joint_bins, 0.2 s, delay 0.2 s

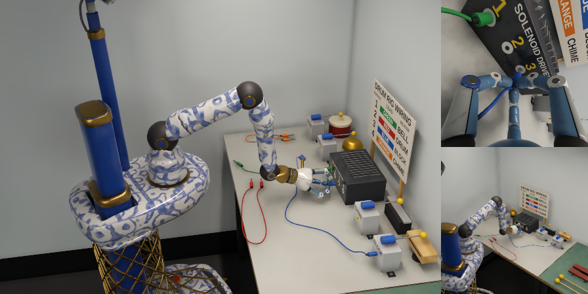R joints 31 59 1 115 -5 -62 60, 596 -283 44, 84 -39 -38, -19 -87 46, 9, tips 0 -13 132, 10 6 133, -12 6 132. Torso joints 537. Base. Camera -485 -1413 1188, 41 75 -53, 86 -51 -6

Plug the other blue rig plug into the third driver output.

128 129 128 124 128 131 128 0 128 128 128 128 128 128 128 128 128 128 128 128 128
